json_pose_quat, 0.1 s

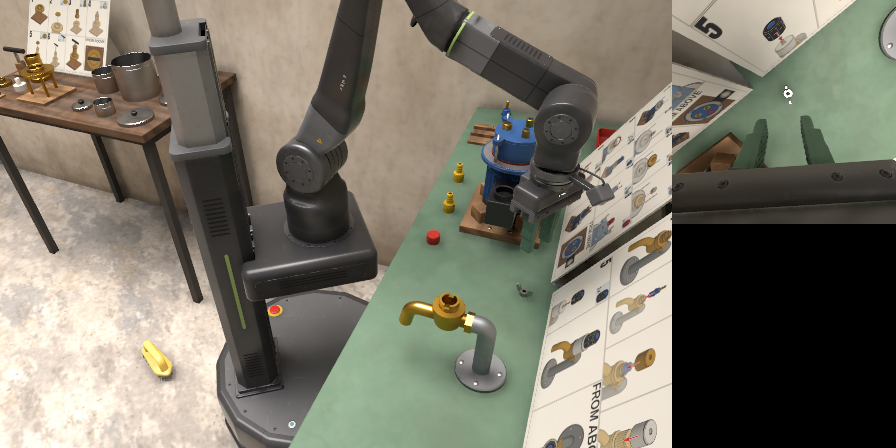R 384 -354 885, 0 1 -100, -94 -35 0, 34. Base. Camera -49 -948 1459, 12 78 -61, 98 -20 -6
{"arm": {"position": [0.384, -0.354, 0.885], "rotation": [0.004, -0.822, 0.570, 0.001], "gripper": 0.034}, "base": [0.000, 0.000, 0.000]}

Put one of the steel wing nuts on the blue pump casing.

{"arm": {"position": [0.382, -0.360, 0.842], "rotation": [0.001, -0.812, 0.584, -0.001]}}
